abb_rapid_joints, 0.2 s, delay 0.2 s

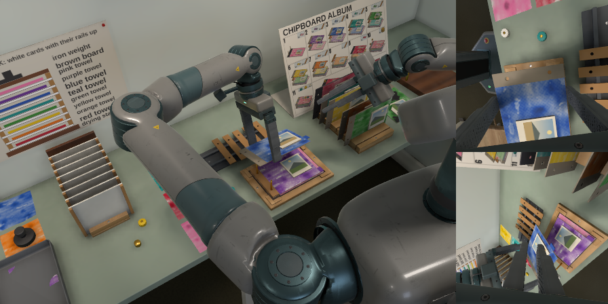R joints 83 57 -78 130 -102 51 -42, 562 -106 207, 37 64 -67, -73 -24 -64, 16. L joints 96 24 -100 91 -65 88 -15, 554 76 117, -34 -6 -94, 92 18 -34, 119. Torso joints 630. Camera -182 380 966, 66 -18 -73, -33 -94 -7
T_ROB_R: MoveAbsJ [83.3,56.6,-78.2,129.8,-101.6,50.7,-42.3], vmax, fine, tool0;
T_ROB_R: g_MoveTo 16.1;
T_ROB_L: MoveAbsJ [95.9,24.0,-99.5,91.1,-65.4,88.0,-14.6], vmax, fine, tool0;
T_ROB_L: g_MoveTo 119.0;
Set_torso [630.1];

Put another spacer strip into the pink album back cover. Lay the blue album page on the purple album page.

T_ROB_R: MoveAbsJ [95.4,44.5,-84.9,101.2,-85.3,82.8,-49.3], vmax, fine, tool0;
T_ROB_L: MoveAbsJ [99.5,20.2,-104.0,109.4,-85.1,76.8,8.7], vmax, fine, tool0;
T_ROB_L: g_MoveTo 112.9;
Set_torso [628.8];
